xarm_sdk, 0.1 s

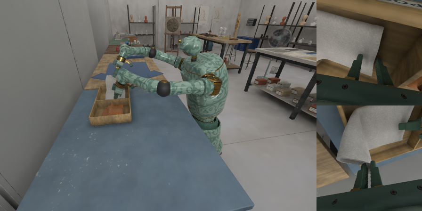R 758 -148 140, 49 24 -84, -11 97 21, 8. L 759 23 29, 41 -23 -88, 9 97 -21, 30. Base. Camera 646 997 525, -18 -84 -51, -98 20 1
right.set_servo_cartesian([758.1, -148.2, 140.1, 166.0, 29.8, 179.3])
right.set_gripper_position(58)
left.set_servo_cartesian([758.7, 23.1, 29.5, -166.6, 24.6, -179.9])
left.set_gripper_position(233)
base.move(0.0, 0.0, 0.0)

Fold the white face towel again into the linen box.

right.set_servo_cartesian([758.1, -145.6, 139.2, 166.0, 29.7, 179.3])
right.set_gripper_position(40)
left.set_servo_cartesian([751.3, 29.2, 54.5, -166.6, 24.5, -179.9])
left.set_gripper_position(256)
